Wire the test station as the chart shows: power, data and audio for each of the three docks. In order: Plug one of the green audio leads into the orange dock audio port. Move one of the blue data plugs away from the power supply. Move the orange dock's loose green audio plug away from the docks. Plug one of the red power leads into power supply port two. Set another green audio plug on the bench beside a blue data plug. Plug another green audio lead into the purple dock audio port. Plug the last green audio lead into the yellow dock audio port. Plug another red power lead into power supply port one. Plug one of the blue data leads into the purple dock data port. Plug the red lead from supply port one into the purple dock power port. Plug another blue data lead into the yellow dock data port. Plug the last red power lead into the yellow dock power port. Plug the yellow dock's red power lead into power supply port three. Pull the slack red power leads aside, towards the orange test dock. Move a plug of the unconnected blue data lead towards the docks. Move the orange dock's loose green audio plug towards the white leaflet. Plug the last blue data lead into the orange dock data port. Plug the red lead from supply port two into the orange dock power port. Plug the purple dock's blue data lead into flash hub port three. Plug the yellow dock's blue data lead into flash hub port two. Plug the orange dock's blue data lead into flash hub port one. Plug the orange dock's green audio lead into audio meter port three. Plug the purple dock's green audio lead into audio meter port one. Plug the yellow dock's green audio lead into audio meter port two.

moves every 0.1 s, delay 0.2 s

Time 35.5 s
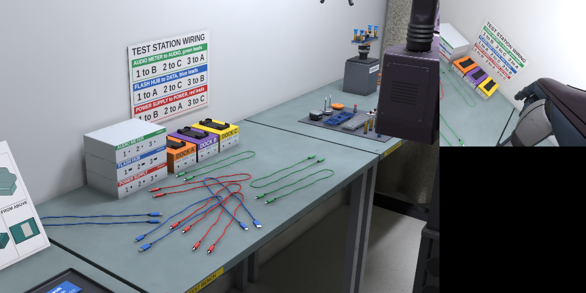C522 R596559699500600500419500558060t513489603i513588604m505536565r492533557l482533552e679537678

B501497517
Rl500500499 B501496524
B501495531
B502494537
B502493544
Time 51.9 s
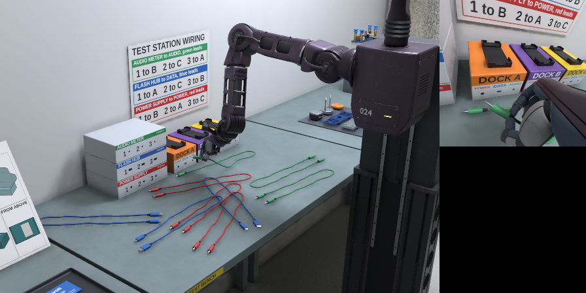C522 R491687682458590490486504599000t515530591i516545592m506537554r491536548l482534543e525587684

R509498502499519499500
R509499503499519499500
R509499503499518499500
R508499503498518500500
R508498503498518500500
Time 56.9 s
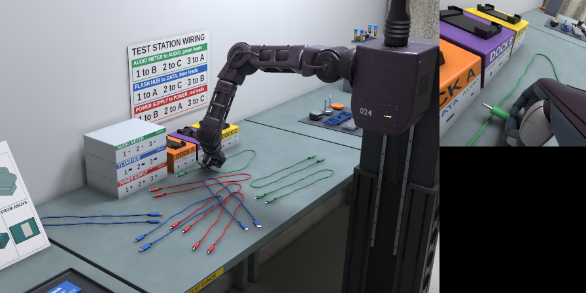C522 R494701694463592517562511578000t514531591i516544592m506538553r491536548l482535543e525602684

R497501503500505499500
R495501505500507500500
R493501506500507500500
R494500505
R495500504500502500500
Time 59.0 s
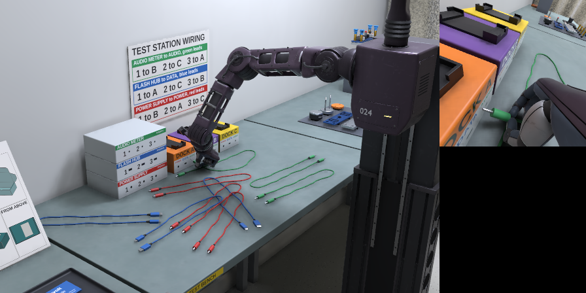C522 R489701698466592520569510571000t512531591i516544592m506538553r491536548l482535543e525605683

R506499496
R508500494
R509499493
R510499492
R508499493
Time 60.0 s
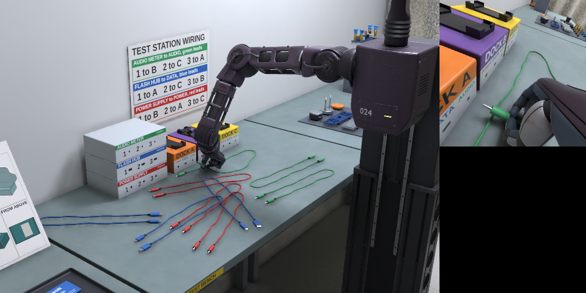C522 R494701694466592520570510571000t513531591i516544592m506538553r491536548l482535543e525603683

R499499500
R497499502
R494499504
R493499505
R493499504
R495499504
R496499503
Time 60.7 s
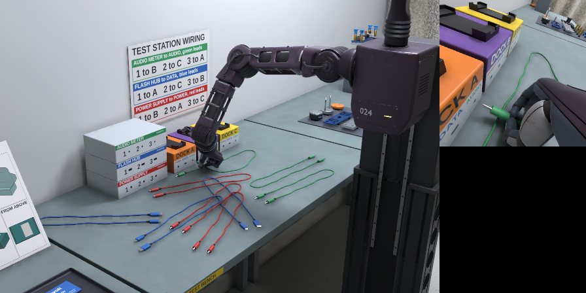C522 R493701696466592520570510571000t513531591i516544592m506538553r491536548l482535543e525604683

R496499503
R497499501
R497499501
Rt502507497i501493496
Rt503508496i502492495r500500499
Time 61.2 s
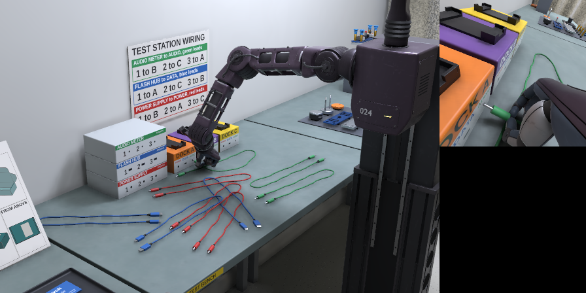C522 R490701698466592520570510571000t513531591i516544592m506538553r491536548l482535543e525605683

Rt503509496i502491495l500500499
Rt503510495i502490494
Rt503511494i502489493
Rr500501500
R499499501
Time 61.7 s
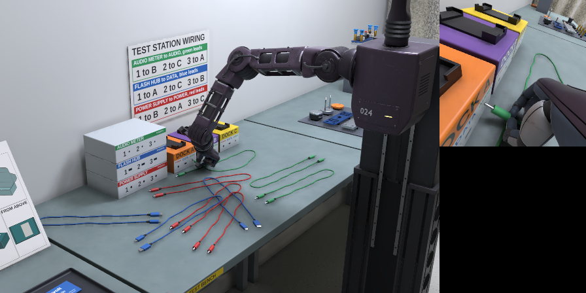C522 R490701698466592520570510571000t513531591i516544592m506538553r492536547l482535543e525605683

hold
R499499501
Rt503509495i501491494
Rt504510495i502490493
hold
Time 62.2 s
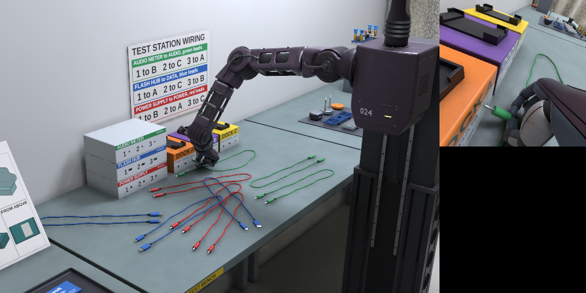C522 R489701698466592520570510571000t512532590i517544592m506538553r492536547l482535543e525605683

Rt504511495i502489493
hold
hold
R501499499
R503499498
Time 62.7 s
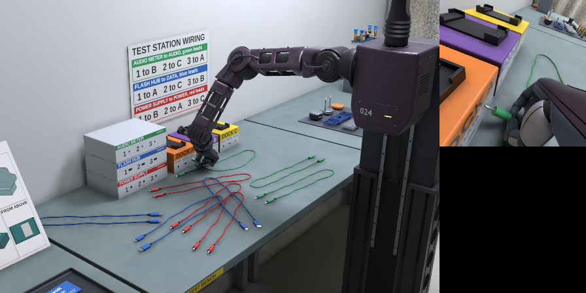C522 R489701698466592520569510571000t512532590i516544592m506538553r492536547l482535543e525605683

R506499495t504509495i502490493
R509500493t503506497i501493496
R511499492t503505497i501494496
R511499491
R509499492t502506497
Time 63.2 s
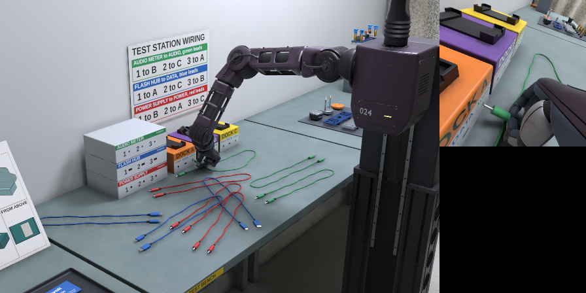C522 R491701697466592520569510571000t513531591i516544592m506538553r492536547l482535543e525604683

R506499495l500500501
R503499497
hold
hold
R501500499
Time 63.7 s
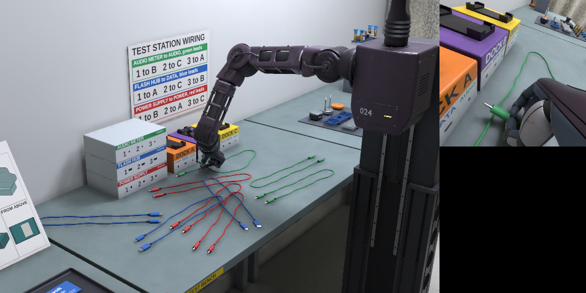C522 R494700694466592520570510571000t513531591i516544592m506538553r492536547l481535543e525603683

hold
R500500500
R499501502
R497503504
R495505506
R494504506500500501500
R494502505
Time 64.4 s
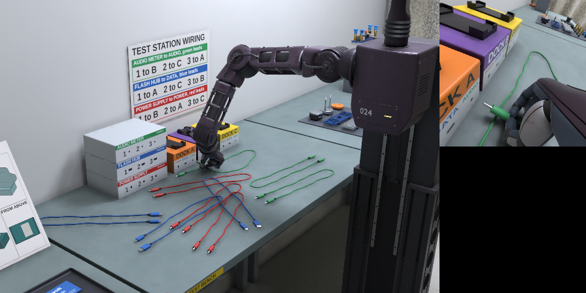C522 R493702695466592520570510571000t513531591i516544592m506538553r492537547l481535543e525604683

R495500504
R496500502
R496500502t502507497
R497500501
R497500501
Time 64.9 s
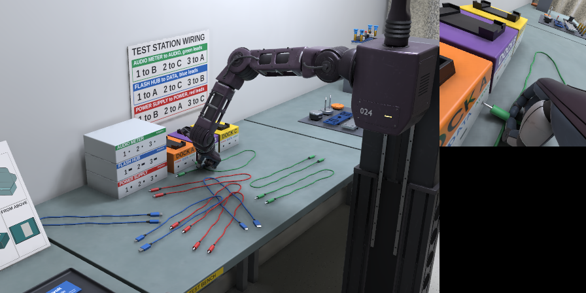C522 R490703698466592520569511571000t513531591i516544592m506538553r492537547l481535543e525606683

hold
hold
Rt502508497i501492496
Rt502509496i502492495l500500499
Rt502510495i501490494
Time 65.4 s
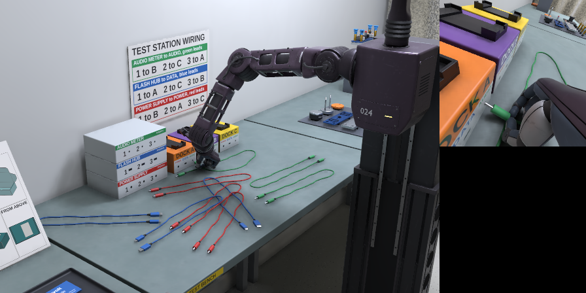C522 R490703698466592520569511571000t513531591i516544592m506538553r492537547l481535543e525606683

R498499501t502512494i500489493
R499498500t504516490i504485489l501500500
R499495500t504517490i504484488
R499491500
R498488501
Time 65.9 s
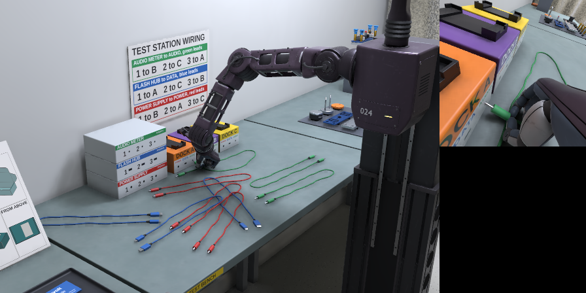C522 R490702698466592520569511571000t513532591i516544592m506538553r492537547l482535543e525606683

R496489502
R494492504
R493495505
R492496505
R491497506
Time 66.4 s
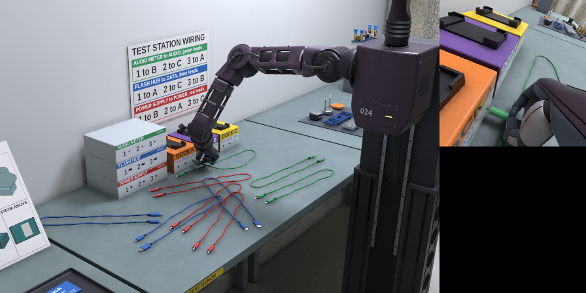C522 R489699699466592519570511571000t513532591i516544592m506538553r492537547l482535543e525603683

R490498506
R491498504
hold
R491498505
R491498505
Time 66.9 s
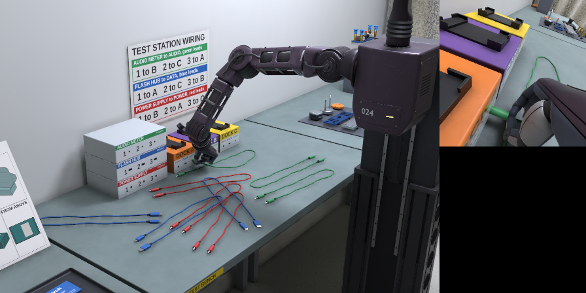C522 R488699699467592519570511571000t513532591i516545592m506538553r492537547l482535543e525604683

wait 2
R493498504
R495498503t503514491i503485490
R498498501t503512492i503486491
R502498499t503512493i503487492
R504498498t503511493i503488492
R505498497
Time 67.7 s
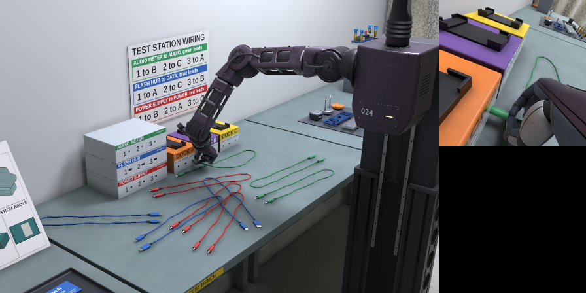C522 R488699699466592519570511571000t513532591i516545593m506538553r492537547l482535543e525604683

Rt503508496i502491495
Rt502509495i502491494
Rt502510494i502490494
Rt502511493i503490493
Ri502490493
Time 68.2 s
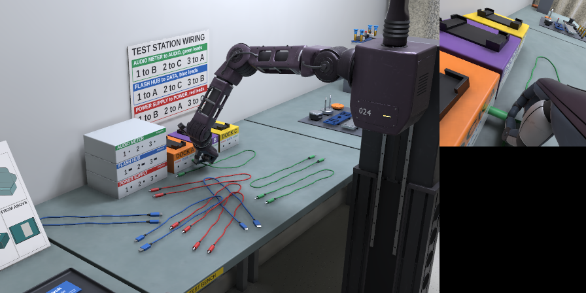C522 R488699699465592520569511571000t514531592i516544593m506538553r492537547l482535543e525602683

R501499499
hold
hold
hold
hold
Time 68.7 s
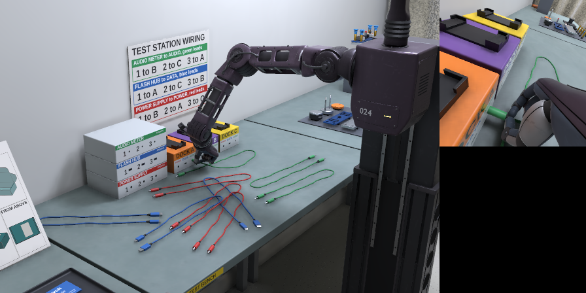C522 R488698699466592520569511571000t515531592i516544593m506538553r492537547l482535543e525603683

hold
R501499499
hold
Rt501511494
R502499498t501506495i501495495m500499502r500499501l500500501
R503499498t500499498i499504498m500500505r500498505l500499503
Rt500495499i499509499m500499508r500498507l501498506
Rt499494500i498510500m500500505r500499504l500499504
R501499499i499507500m500501503
Rt500498500i500502500m500500502r500500502l500500501
Rm500499502
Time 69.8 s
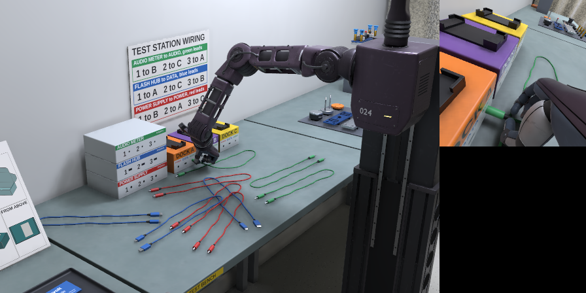C522 R489698698465592520569511571004t515527590i515551591m506537560r492534553l482533548e525602683

Rl500500501
Rl500500501
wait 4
R502496498
R503491497
R507483494
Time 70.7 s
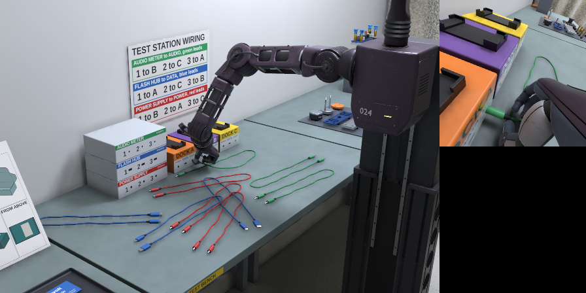C522 R489698699466592520569511571007t515525590i515554591m506536562r492534555l482533549e525602683

R511477491
R514472488
R516472487
R513477489
R509484493
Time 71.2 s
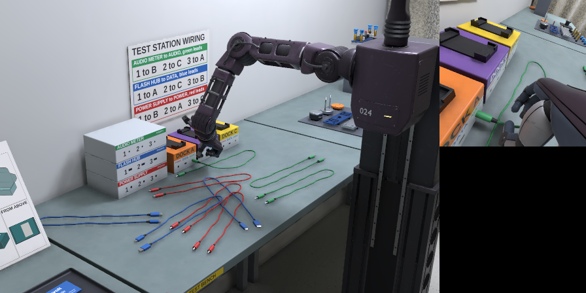C522 R493690695465592520569511571007t515525590i515554591m506536562r492534555l482533549e525592684

R505492496
hold
hold
hold
hold
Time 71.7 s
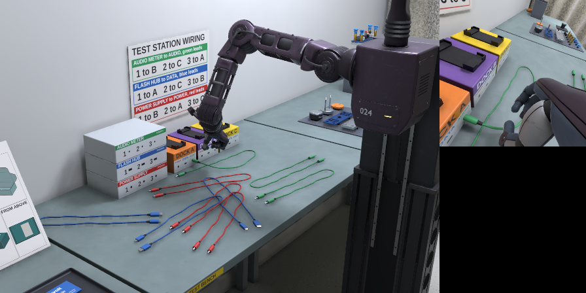C522 R497682692465592520569511571007t515525590i515554591m506536562r492534555l482533549e525585684

hold
R500500498
hold
R500500499
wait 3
B505501497
B513503492
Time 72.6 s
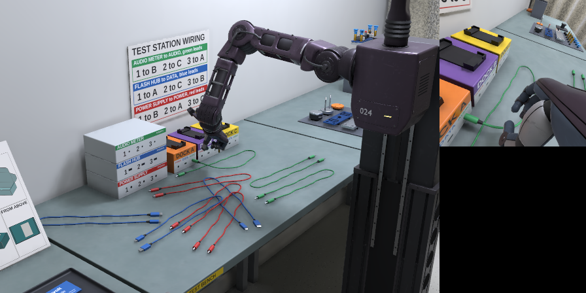C522 R496683692466592520569511571007t515525590i515554591m506536562r492534555l482533549e525585684

B522505487
B531507482
B540509477
B547510472
B553510469
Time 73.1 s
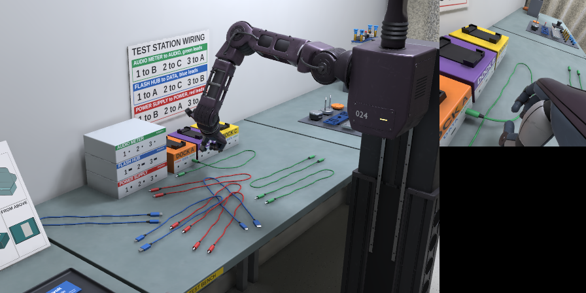C522 R495683688466592521573511568007t515525590i515554591m506536562r492534555l482533549e523585679

B559511465
B563513463
B566513461
B568513460
B566513461
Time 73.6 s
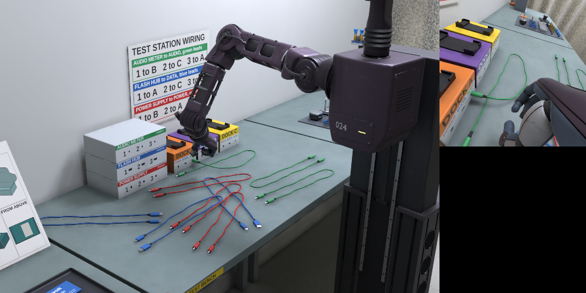C522 R488683677469592525581511558007t515525590i515554591m506536562r492534555l482533549e516585666

B566513461
B564512462
B560512464
B556511467
B549510471
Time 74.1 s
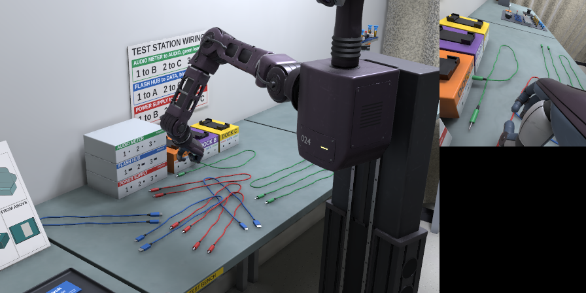C522 R478683666474592530588511546007t515525590i515554591m506536562r492534555l482533549e504585650

B541509476
B533507480
B525505485
B516504490
hold
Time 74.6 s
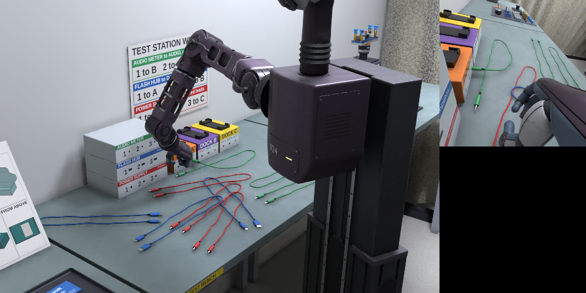C522 R471683659477592532592511537007t515525590i515554591m506536562r492534555l482533549e495585641

hold
hold
hold
hold
hold
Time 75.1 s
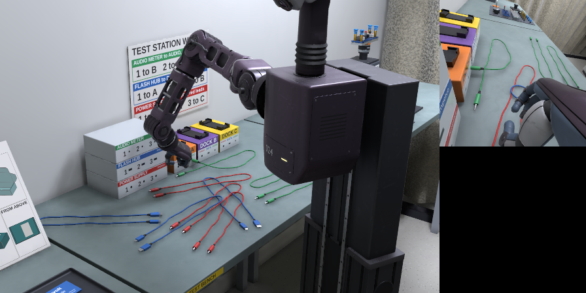C522 R471683659477592532593511536007t515525590i515554591m506536562r492534555l482533549e493585639

R500499498500501500500
R500499495499506503500
R499499489497515507500
R496498481495526510500e506500503
R493497471492536513500e507502504
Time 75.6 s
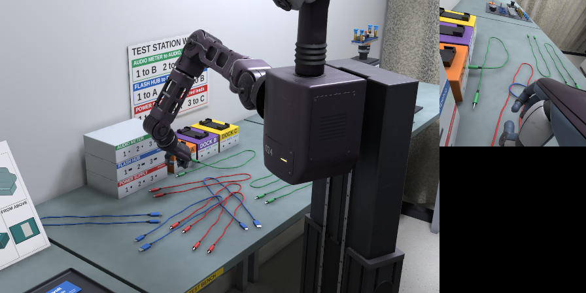C522 R470683658476591533594514530007t515525590i515554591m506536562r492534555l482533549e493585639

R489495462489545514500e508501504
R485491455486552513500e508501504
R480486448483557511500e510503505
R476481445481557507500e510504505
R474476446479554503500e510506505
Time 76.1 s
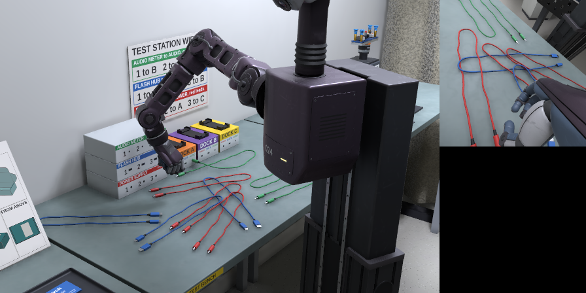C522 R465680640481592533583533456007t515525590i515554591m506536562r492534555l482533549e497585641

R474472451478548500500e508505504
R476473460479538498500e506505503
R481476470483529497500
R487483480488518498500
R494492490494509499500
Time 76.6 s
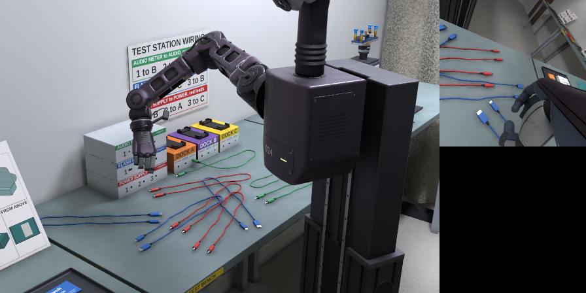C522 R454669618497599511524511404007t515525590i515553591m506536562r492534555l482533549e501587643

hold
hold
hold
hold
R500503499
R500509499t500498500i500502500
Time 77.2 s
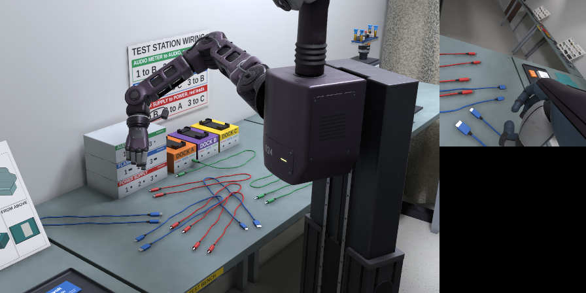C522 R451665612500600500507500400007t515525590i515553591m506536562r492534555l482533549e502587643

R500518499
R501525499t500497500i499503500
R501533499
R501538499500499500500t499497500i499503500
R500540499t500498500i500502500
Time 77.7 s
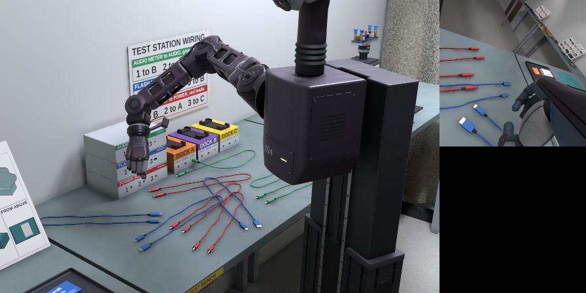C522 R451673612500600500508500400011t514523590i515556591m506536562r492534555l482533549e500590643

R500537499
R500530499
R501523499
R501515499
R501509499500500501500
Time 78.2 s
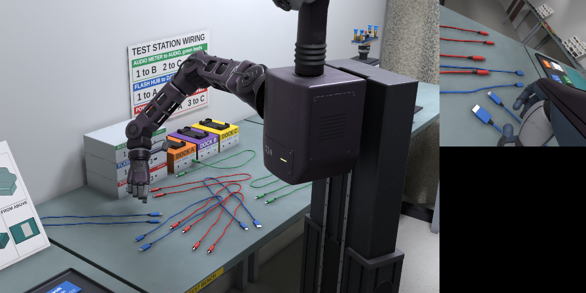C522 R451691612501600500508499400014t514521590i514558591m506536562r492534555l482533549e492600639

R500504499
hold
hold
hold
R503502498
R506505497500501500500
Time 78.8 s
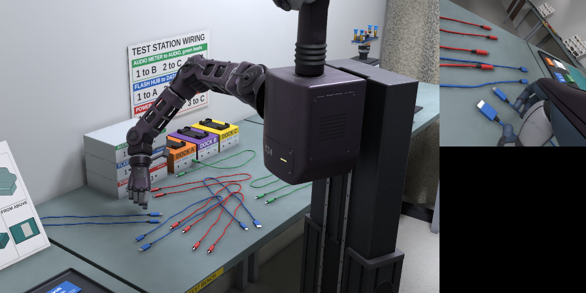C522 R451695612500600500508500400014t514521590i514558591m506536562r492534555l482533549e490602638

R509510496500502500500
R509513496501502500500
R507514497
R504512498
R502509499
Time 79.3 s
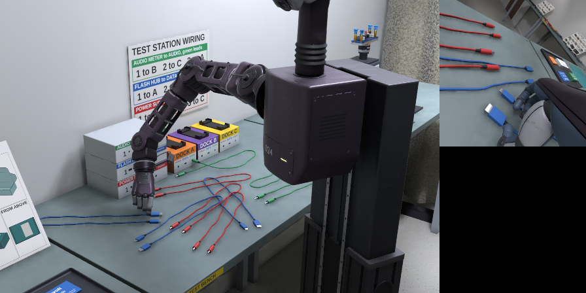C522 R454700611500600500506500400014t514521590i514558591m506536562r492534555l482533549e490603638

R501506499
R501503499500500500500
hold
Ri500500501
hold
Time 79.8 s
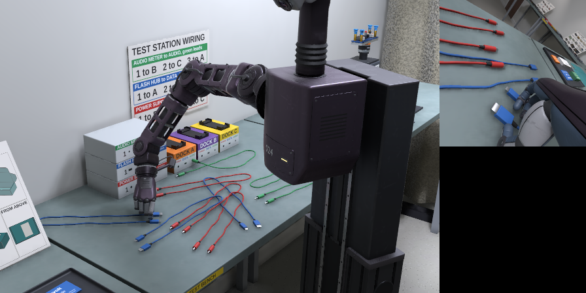C522 R455703611500600500506500400014t514521590i514558591m506536562r492534555l482533549e490606637

hold
R501500500
R502497500i500500501
R508495500i500500501
R513494499
R513499499
R508504500i500500499
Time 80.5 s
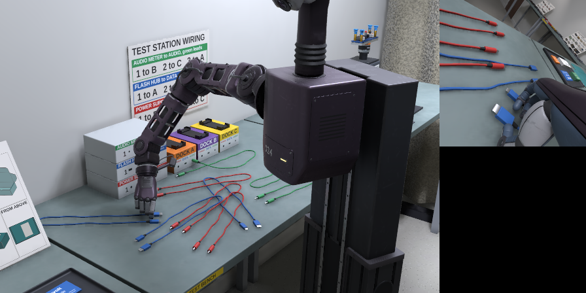C522 R456702611500600500506500400014t514521590i514558592m506536562r492534555l482533549e490604638

R502506500
R496504499
R491502498
R488502498
R489502498i500501501
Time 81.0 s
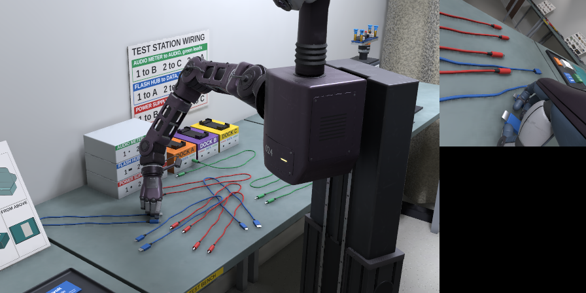C522 R459703611500600500506500400013t514521590i514558591m506536562r492534555l482533549e491604638

R492502498
Ri499502502
hold
Ri499502501
hold
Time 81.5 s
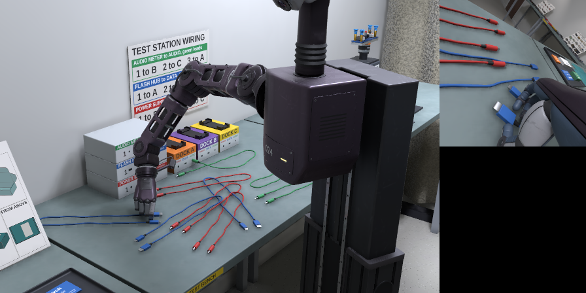C522 R455703611500600500506500400013t514521590i515557591m506536562r492534555l482533549e489606637

hold
Rt500505500i500495500l501499501
R500500498i501495500
hold
Ri501495500
Rt500501500i500495500
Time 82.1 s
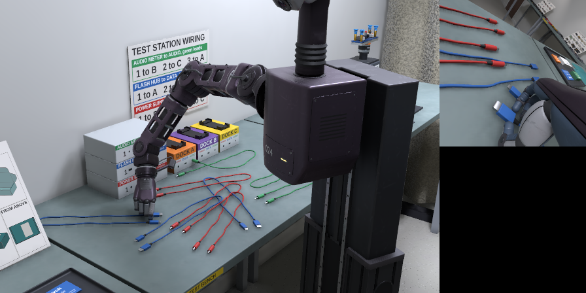C522 R455703611500600500506500400008t514525590i515554592m506536562r492534555l482532550e489606637

Rt500498500i500499500
Rt500500499i500498499l500500499
R500501500t501504498i501497498m500500497r500500497l500500498
hold
Rt501505498i501495498l501500498
Rt500504499m500500497r500500498l501500498
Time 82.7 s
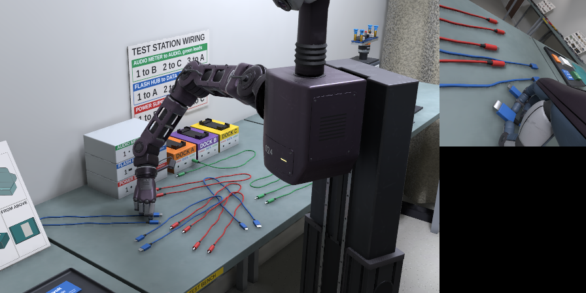C522 R455703611500600500506500400006t515525590i515551591m506536560r492534554l482532549e489606637

Rr500500498
R501501499m500500497r500500498l500500498
Rm500500497r500500498l500500498
hold
Rt500505498m500500498r500500498l500501498
hold
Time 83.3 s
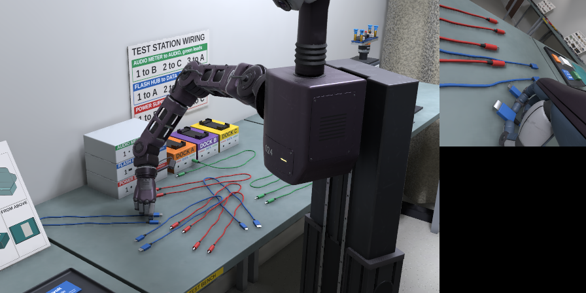C522 R455703611500600500506500400005t515526590i515550591m506537556r492534550l483533546e489606637

hold
R500498499t501507497i501493497m500501499r500501499l500501499
R500495499t501508497
R500488499i502492497
R501481499r499501499l500501499
R501474499
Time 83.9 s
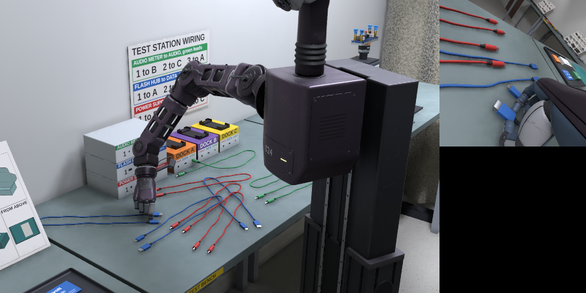C522 R455703611500600500506500400005t515526590i515550591m506537553r492535548l482534543e490606637

R501470499i500492496
R500475499
R500483499
R500491499
hold
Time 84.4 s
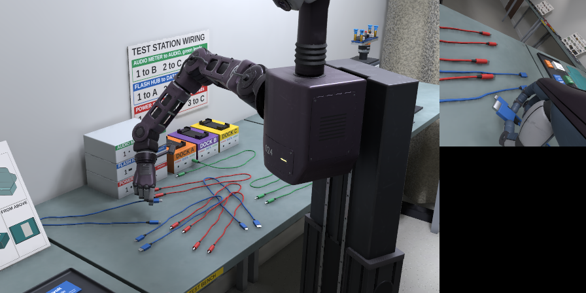C522 R455691611500600500506500400005t515526590i515550592m506538553r491536547l482535543e494597640

hold
hold
R501500496500499500500
R502499492500496500500
R503499485500493500500
R505499479500490500500
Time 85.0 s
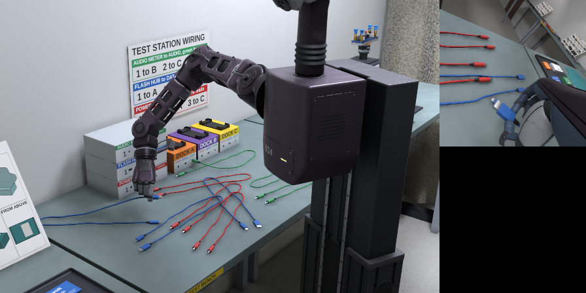C522 R455689611500600500506500400005t515526590i515550592m506538553r491536547l482535543e495596641

R507499472500486500500
R508499468500484500500
R508499466500483500500
R508499464500482500500
R508499464500481500500
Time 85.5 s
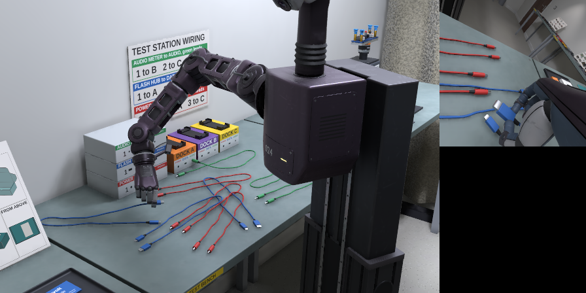C522 R458688600500600500526500403005t515526590i515550592m506538553r491536547l482535543e492599639

R509499464500481500500
R509499463500481500500
R509499463500482500500
R509499464500482500500
R509499464500481500500
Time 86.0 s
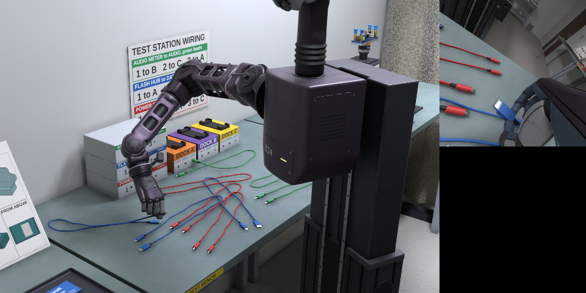C522 R462688582500600500556500417005t515526590i515550592m506538553r491536547l482535543e486606635

R509499464500482500500e480516478
R508501466500483500500
R507505471500485500500
R506510477500488500500
R505516484500492500500
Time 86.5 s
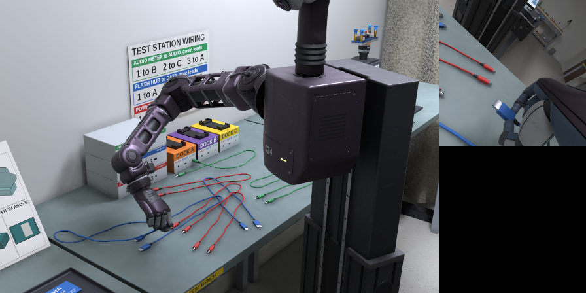C522 R466688564500600500580500439005t515526590i515550592m506538553r491536547l482535543e477614625

R503520490500495500500
R502522495
R501521498500499500500
R501516499
R501511499
